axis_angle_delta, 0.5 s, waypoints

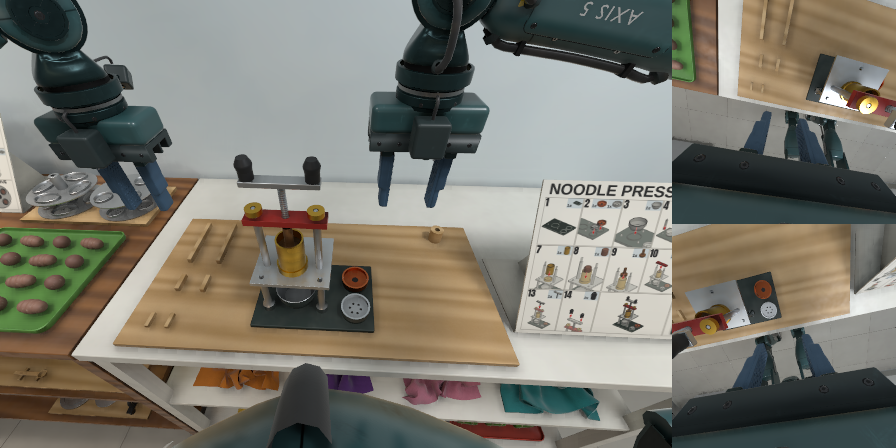R 391 -125 321, 0 0 -100, -14 -99 0, 50. L 439 225 302, 1 0 -100, -15 -99 0, 36. Base. Camera 112 -8 538, 73 -7 -68, -9 -100 0

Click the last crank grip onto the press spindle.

right position: -0.2 -0.3 -2.1; rotation: -0.03 1.00 -0.04 0.5
left position: 0.0 0.0 0.0
base: 0.0 0.0 0.0
